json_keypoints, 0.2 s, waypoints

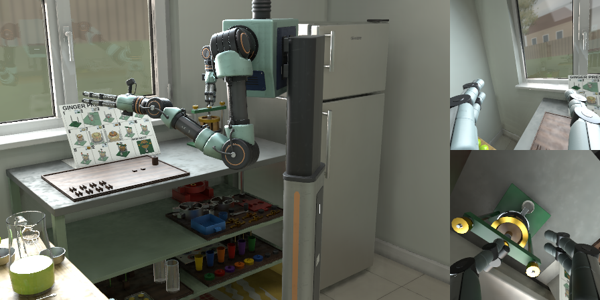R 504 -588 235, 0 -1 -100, -19 98 -1, 66, tips 0 -43 146, 12 39 147, -12 39 147. L 548 249 374, 100 -2 9, -1 -98 -18, 126, tips 0 75 145, 12 -74 147, -12 -74 147. Base. Camera -517 1692 650, 37 -89 -26, -92 -38 -1
{"right": {"points": [503.2, -586.6, 355.3, 511.9, -629.5, 235.6, 495.4, -545.5, 234.9], "thumb": [0.0, -43.4, 146.1], "index": [11.5, 39.5, 146.9], "middle": [-11.5, 39.3, 146.7]}, "left": {"points": [428.0, 251.9, 363.7, 546.9, 177.1, 361.0, 548.2, 320.8, 386.9], "thumb": [0.0, 75.1, 145.5], "index": [11.5, -74.1, 146.5], "middle": [-11.5, -74.1, 146.5]}, "base": [0.0, 0.0, 0.000]}

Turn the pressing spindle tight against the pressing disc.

{"right": {"points": [521.3, -568.4, 355.2, 529.4, -609.1, 235.3, 513.6, -528.3, 235.1], "thumb": [0.0, -39.9, 145.1], "index": [11.5, 39.8, 146.8], "middle": [-11.5, 39.9, 146.8]}, "left": {"points": [428.6, 252.4, 363.4, 547.5, 177.6, 360.6, 548.8, 321.4, 386.5]}}
